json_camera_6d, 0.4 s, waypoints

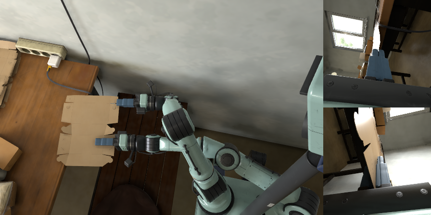R -259 143 1131, -100 -2 2, -1 -36 -93, 5. L -182 -20 1192, -100 -1 3, 2 36 93, 0. Camera 1103, -2 -36 -93
{"right": {"position": [-0.259, 0.143, 1.131], "rotation": [-0.021, 0.933, -0.360, -0.013, -0.360, -0.933], "gripper": 0.005}, "left": {"position": [-0.182, -0.020, 1.192], "rotation": [0.021, -0.934, 0.356, 0.019, 0.357, 0.934], "gripper": 0.000}}

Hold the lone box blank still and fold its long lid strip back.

{"right": {"position": [-0.260, 0.143, 1.131], "rotation": [-0.022, 0.933, -0.359, -0.013, -0.360, -0.933], "gripper": 0.000}, "left": {"position": [-0.183, -0.020, 1.192], "rotation": [0.016, -0.934, 0.356, 0.019, 0.356, 0.934], "gripper": 0.026}}
